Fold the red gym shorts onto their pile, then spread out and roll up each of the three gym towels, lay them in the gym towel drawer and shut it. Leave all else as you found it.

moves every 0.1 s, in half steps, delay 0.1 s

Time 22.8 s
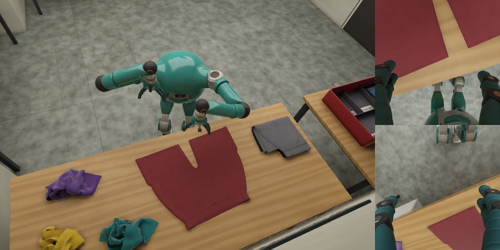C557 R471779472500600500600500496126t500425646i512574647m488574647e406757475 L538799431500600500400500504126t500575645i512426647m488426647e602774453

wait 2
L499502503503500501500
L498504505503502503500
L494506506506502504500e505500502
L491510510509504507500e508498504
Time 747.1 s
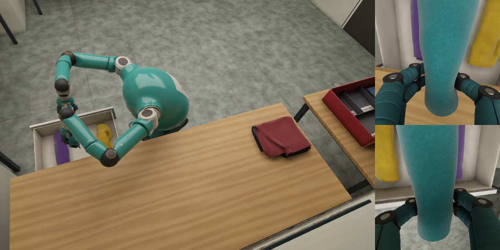C557 R342813461483598493409481463024t500474646i512516647m488516647e337772536 L361812414483598494591519536024t500525646i512485647m488484647e427776372

R501544496502502495500 L498544494501502496500
R501544497502502495500 L499544496502502495500
R499542498501502496500 L501544496502502495500
R501544496501500496500 L501544496501502496500
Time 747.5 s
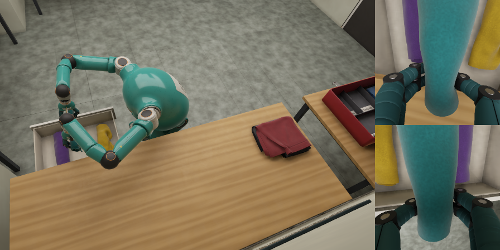C557 R342823460486599495408485464024t500474646i512516647m488515647e337778535 L361822413486599495592515536024t500525646i512485647m488484647e427781371

R501542496501500496500 L499542496501502496500
R501542496501502497500 L499542496
R501542496503502497500 L498542494502500495500
R501542496502500495500 L499542496
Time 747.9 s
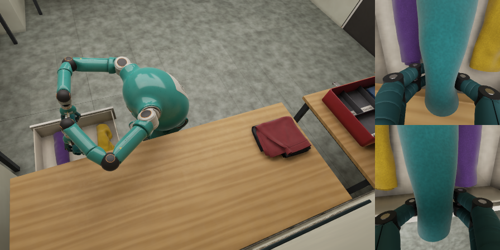C557 R343832459488599496407488465024t500474646i512516647m488515647e336783535 L361832412489599495593512535024t500525646i512485647m488484647e427785371

R497542499501500496500e499516498 L499542498501500496500
R498542501501500496500 L498542501501502496500
R498540501501500496500 L498540501503500497500e498512501
R498542501502500495500 L499540498503500497500
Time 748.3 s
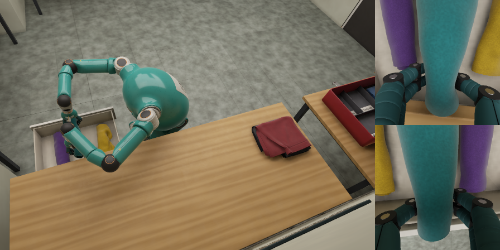C557 R342842459492600497407491465024t500474646i512516647m488515647e336787534 L361841412493600497594508534024t500525646i512485647m488484647e426790371

R497540499 L499540498501500496500
R497540499501500497500 L498542501501500496500
R497542499501500496500 L498542501502500495500
R500542500502500495500 L497540499
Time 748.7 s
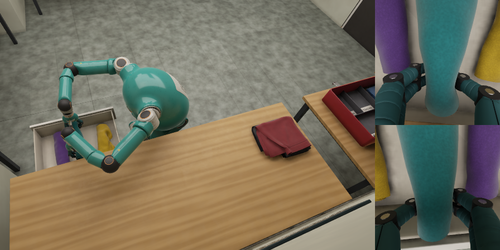C557 R342851459494600498407494465024t500474646i512516647m488515647e336793534 L360850412496600498594505535024t500525646i512485647m488484647e425793372

R500540500502500495500 L498540501501500497500
R503536501 L503536503502500495500
R508532504501500496500 L510532503
R512530504501500496500 L511530502501500497500
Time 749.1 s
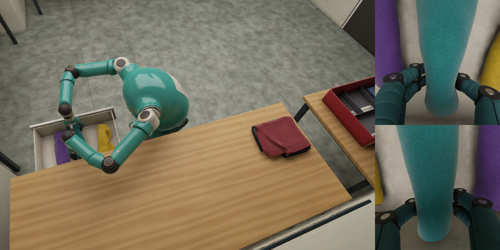C557 R342860459498600500407498465024t500474646i512516647m488515647e336798533 L360859412499600500594501535024t500525646i512485647m488484647e424798373

R512528504501500496500 L511528502501500496500
R508518504501500497500 L507518502
hold
R500500500
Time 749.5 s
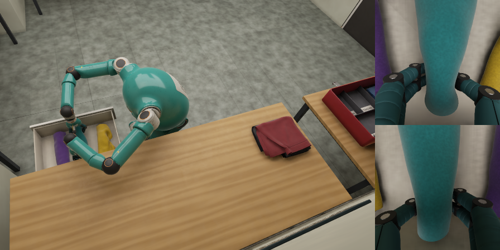C557 R344865460501600500407501465024t500474646i512516647m488515647e336801533 L363864413502600500594498535024t500525646i512485647m488484647e425801373

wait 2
L500500500
R500502500 L500504500
R502506499 L503506501
R503510501e500500500 L503508501
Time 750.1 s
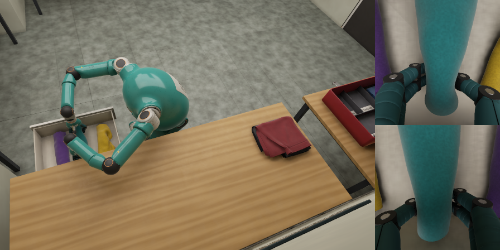C557 R345865460501600501406501465024t500474646i512516647m488515647e336801533 L363865413502600500594498535024t500525646i512485647m488484647e425801373

R503508501e499496498 L502508499
R502508499 L503508501503500501500
R502508499 L503508501
R501506502502500499500 L502506499
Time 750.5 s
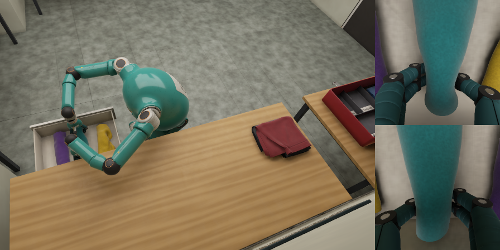C557 R345867460501600500407501465023t500474646i512515647m488515646e336801533 L363866413501600501594498535024t500525646i512485647m488484647e425802372

hold
R500502500
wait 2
Rt500501500m500501500 Lt500499500
Rt500493501i500510502m500511502 Lt500507501i500491501m500491501
Rt500477501i500530502m500530502 Lt500521501i500472501m500473501
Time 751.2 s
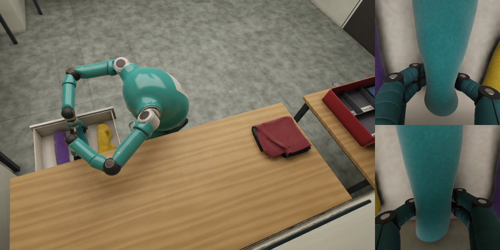C557 R345868460501600501407501465024t500474646i512515647m488515646e336802533 L364867413501600501594498535024t500525646i512485647m488484647e426802372

Rt500467500i500536502m500536502 Lt500530500i500467501m500463500
Rt500472498i500535498m500536498 Lt500526499i500467499m500467499
Rt500483498i500522497 Li500479498
Li500488498m500491498
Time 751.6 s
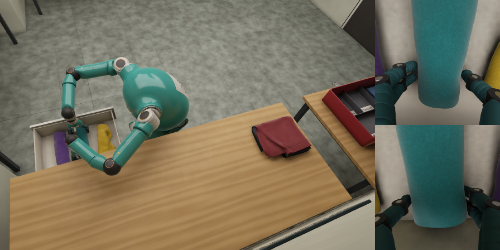C557 R345868460501600501407501465085t500446647i512548649m488548649e336802533 L364867413501600501594498535081t500552647i512455649m488452648e426802372

hold
hold
hold
Ri500501500
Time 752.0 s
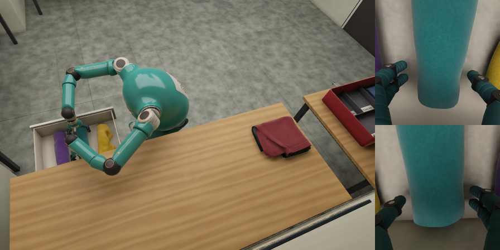C557 R345868460501600501407501465103t500439645i512559647m488560646e336802533 L364867413501600501594498535097t500558646i512443647m488444647e426802372

hold
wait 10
R500482500 L498482501
R501464502498500501500 L499464503498500501500e497476499
R501456502 L501458502
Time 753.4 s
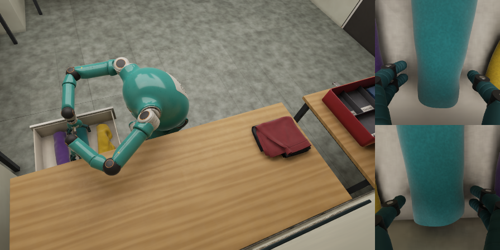C557 R345867460501600501407502465104t500439645i512560647m488560646e336801533 L363866413501600501594498535097t500558646i512443647m488443646e426802372

R503458501 L501458502
R500458500499500503500 L500458500498500501500
R500456500 L498456501
R501452502499500503500 L500456500499500503500
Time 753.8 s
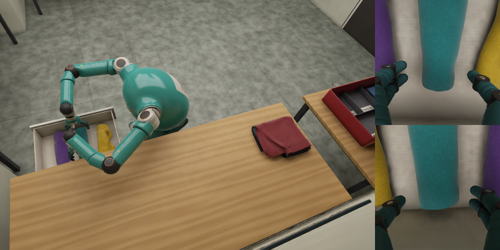C557 R345857460500600500407500464104t500439645i512560647m488560646e336797534 L363856413500600500594500535098t500558646i512443647m488443646e425796372

R501452502499500504500 L500452500498500505500
R500452500498500505500 L501450502498500505500
R500450500498500505500 L499450503498500505500
R501450502498500505500 L500452500498500505500
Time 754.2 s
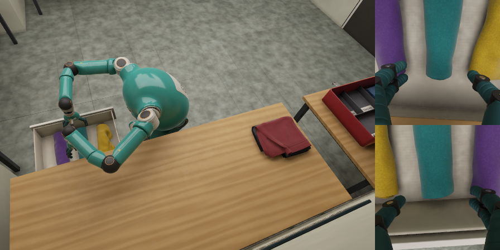C557 R345847460497600499407497464104t500439645i512560647m488560646e336791535 L363846413497600498594503535098t500558646i512443647m488443646e426792371

R501452502498500505500e502466499 L500452500498500505500
R503452501498500505500 L500452500498500505500
R503452501498500507500 L501450502498500505500
R500452500 L501450502500500506500e504470501
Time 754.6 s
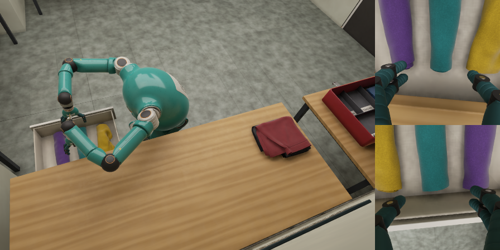C557 R346836460493600497407492465104t500439645i512560647m488560646e336785535 L363835413493600496594508535098t500558646i512443647m488443646e427787371

R498452501499500504500 L500452500500500506500
R500450500498500505500 L500452500498500505500
R501454502498500507500 L501454502498500505500
R500472500 L501470502
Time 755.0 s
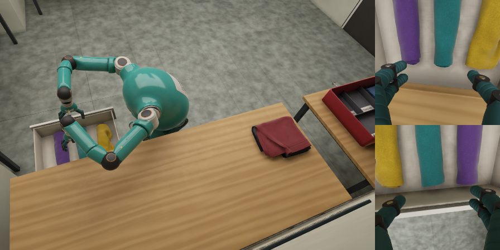C557 R345825461489599495407488465104t500439645i512560647m488560646e336779535 L363824413489599496593512534098t500558646i512443647m488443646e428781371

R500490500
hold
hold
R519514506t500499500i500501500m500501500 L517514507t500504500i500496500m500496500
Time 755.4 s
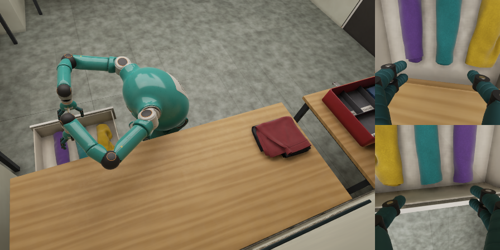C557 R345821461487599495407486465104t500439645i512560647m488560646e337777535 L363821414487599495593514534098t500558646i512443647m488443646e428780371

R538526510500502500500 L534526513t500512500i500488500m500488500
R543530512 L541530515498502501500
R541530513 L541530515
R541532515 L540530515m500497500
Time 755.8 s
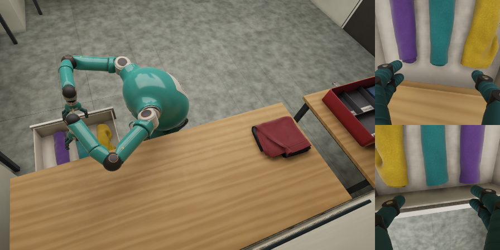C557 R352826462487599495407486466105t500438645i512560647m488561646e336779535 L369825416487599495593514534116t500567646i512434647m488434647e431781369

R543530514 L540530515
R543528512499502498500 L541530515
R543528512e501504496 L543530514
R543530514e500508494 L541530515
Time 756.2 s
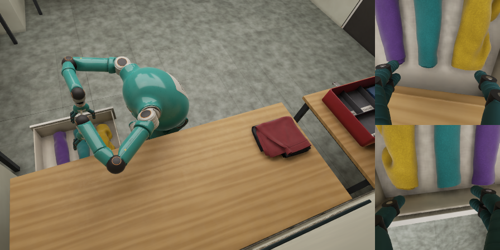C557 R361832465487599495407486466106t500438645i512560647m488561646e336782535 L378832419486599494593515534122t500570646i512431647m488431646e435784367

R543530512e500512489 L540530515500502500500e518504491
R543532512 L541530513
R538528512500502500500 L537528514
R529534511501502497500 L530536513502500495500
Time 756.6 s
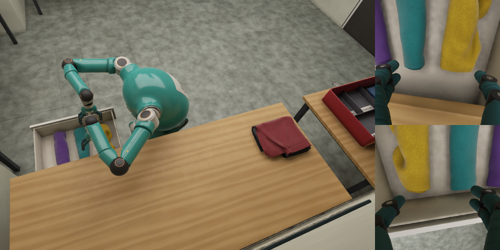C557 R370839468487599495407486466106t500438645i512560647m488561646e336784533 L387838422486599494593515533122t500570646i512431647m488431647e439785365

R520540508502500493500 L519540506504500492500
R515544507504500492500 L515542505504500492500
R513542506504500492500 L513542506502500493500
R513542506504500492500 L513542506502500493500
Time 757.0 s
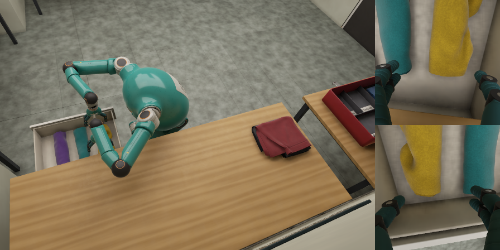C557 R375847470490599496406490467106t500438645i512560647m488561646e336790531 L392847424490599496594510533122t500570646i512431647m488431647e440789365

R511540507502500493500 L511540507502500493500
R508524504 L508524504
hold
L500500500502500499500
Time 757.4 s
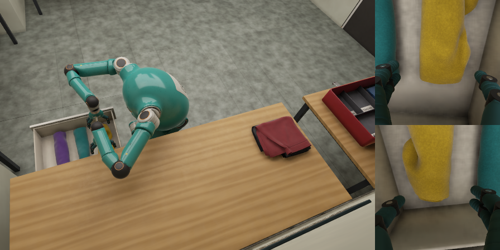C557 R378855471495600498406494467106t500438645i512560647m488561646e336795532 L395854425495600497594506533122t500570646i512431647m488431647e439793365

hold
L500500500
hold
hold
hold
